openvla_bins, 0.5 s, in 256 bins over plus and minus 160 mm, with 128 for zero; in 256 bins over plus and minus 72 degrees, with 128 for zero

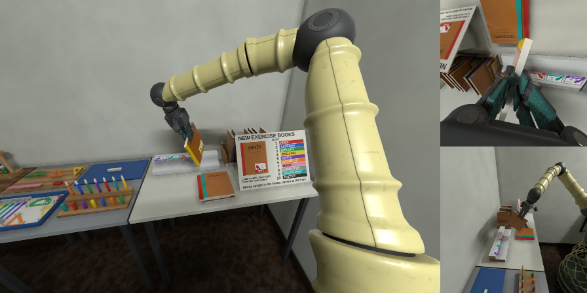R -150 -53 744, 24 58 78, -96 5 26, 11. Base. Head -29 28. Camera 607, 0 -88 -47

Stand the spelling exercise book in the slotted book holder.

181 49 154 98 111 143 0 128 128 128 128 128
